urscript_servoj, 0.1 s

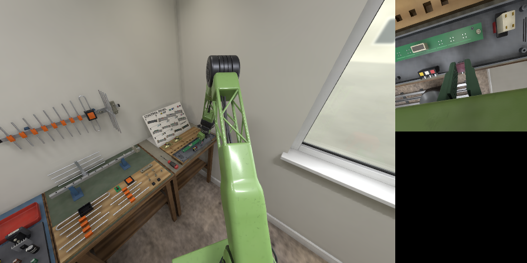R joints 11 45 107 32 20 -73, 874 -109 35, 21 14 -97, 55 -83 0, 17. Torso joints 615. Base. Camera 25 170 760, 79 -23 -56, -28 -96 0
servoj([0.1851, 0.7868, 1.8730, 0.5533, 0.3413, -1.2787])
rq_move(214)
set_torso([0.615])
set_base([0.000, 0.000, 0.0000])

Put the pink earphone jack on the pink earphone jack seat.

servoj([0.1850, 0.7959, 1.8732, 0.5641, 0.3342, -1.2901])
rq_move(254)
